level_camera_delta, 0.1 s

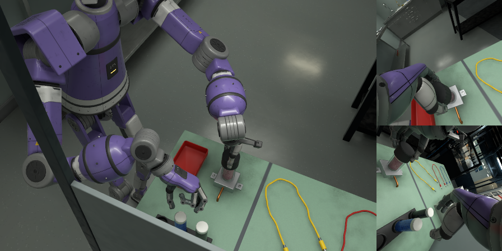R 2 929 475, -3 92 -40, 100 0 -7, 52, tips 15 13 124, 24 81 125, 6 81 125, -10 40 66. L 158 990 676, -7 97 -25, -27 -25 -93, 54, tips 12 -14 124, 20 -81 126, 3 -83 126, -13 -76 122. Base. Camera 1137, 1 77 64, 100 -1 0

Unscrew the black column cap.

R501501500500500500501t500500500i500500500m501500500r500500501 L502499501500484500501t501500500i500499500m500500500r500498500 B500500500
